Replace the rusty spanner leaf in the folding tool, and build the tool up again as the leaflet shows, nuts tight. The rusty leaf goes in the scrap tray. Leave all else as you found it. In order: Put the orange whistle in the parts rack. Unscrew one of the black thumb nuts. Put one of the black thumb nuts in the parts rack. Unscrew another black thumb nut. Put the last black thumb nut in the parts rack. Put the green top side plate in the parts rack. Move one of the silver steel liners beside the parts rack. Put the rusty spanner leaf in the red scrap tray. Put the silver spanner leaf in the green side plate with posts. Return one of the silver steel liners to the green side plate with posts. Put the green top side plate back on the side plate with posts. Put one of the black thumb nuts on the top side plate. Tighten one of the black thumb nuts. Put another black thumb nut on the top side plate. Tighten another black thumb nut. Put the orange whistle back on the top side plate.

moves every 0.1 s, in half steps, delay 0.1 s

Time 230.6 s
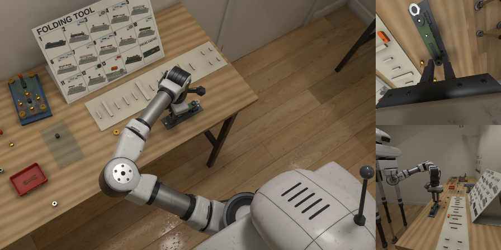C564 R519810409500600500550500413022e481743327

R500500500500478500500
R500500500500496500500
R500500500500500500478
hold
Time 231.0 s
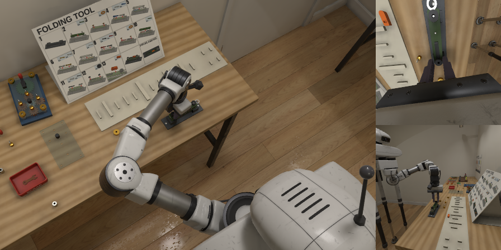C564 R519810409500600500566500425022e482741327

hold
hold
hold
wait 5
R500500500500546500500
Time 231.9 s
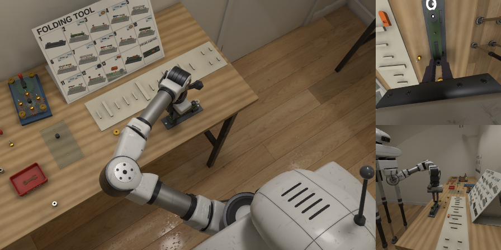C564 R519810409500600500565500424015e482741327

R499500498500592500500
R499500498500610500500e489534500
R500498500500612500500
R500498500500612500500
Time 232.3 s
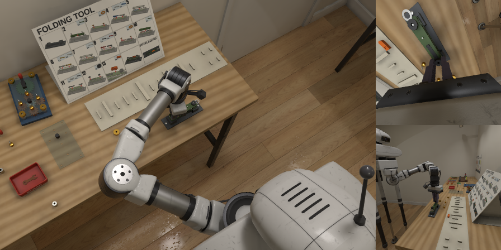C564 R519810409500600500517500401015e480745327

R501500502500610500500
R501498502500610500500
R501498502500612500500
R499498503502612499500
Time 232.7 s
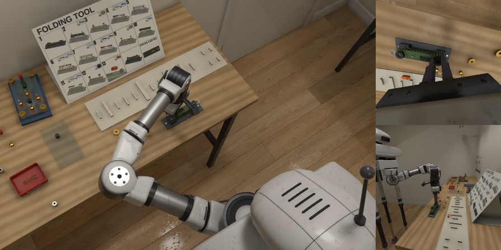C564 R520810409500600499439499421015e479750328

R499500503502612499500
R499500503502612499500e496524501
R499500503502612499500
R501500502502610499500
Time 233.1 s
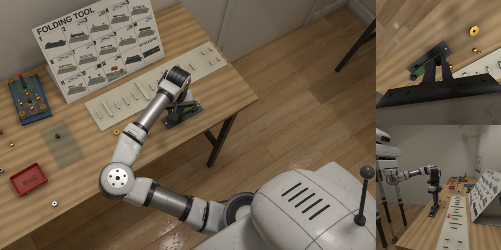C564 R519810408500600499400500493015e479755328

R501500504502610499500
R501500504502612499500
R501500504502612499500
R501500502502612499500
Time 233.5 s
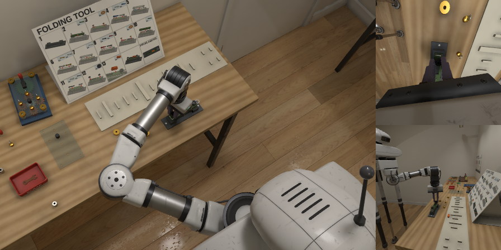C564 R519810408500600499428500569015e478758328

R501500502502612499500e499520503
R503500501502612499500
R503500501502612499500
R503500501500612500500
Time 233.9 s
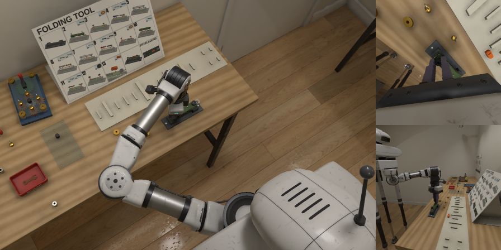C564 R518810408500600500503500600015e478762329

R503500501500610500500
R503500501499610498500
R503500501499612498500
R501498502502612499500
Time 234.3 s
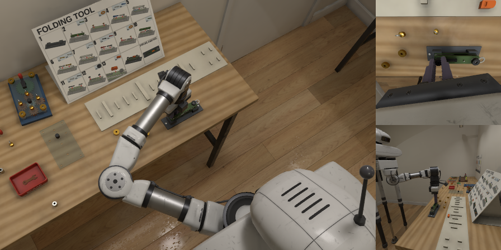C564 R518810409500600500576500565015e478764329

R500498500502604499515e501514502
R502498499500566500507
hold
hold
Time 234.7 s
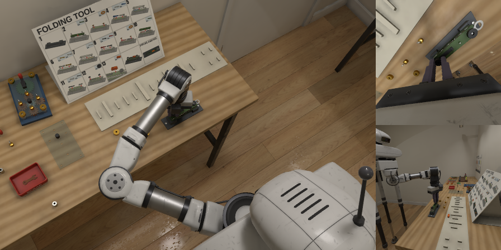C564 R519810409500600500600500501020e478766330

hold
hold
R498502501500492500500
R500500500500454500500
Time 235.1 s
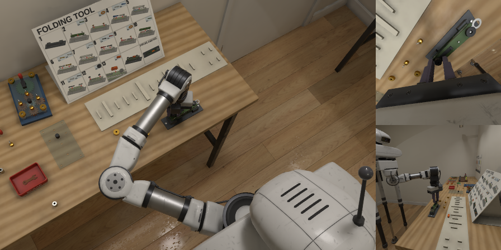C564 R519810409500600500600500500022e478766330

R500500500500412500500
R499500498500392500500
R497500499500390500500
R500500500502390499500e499496496
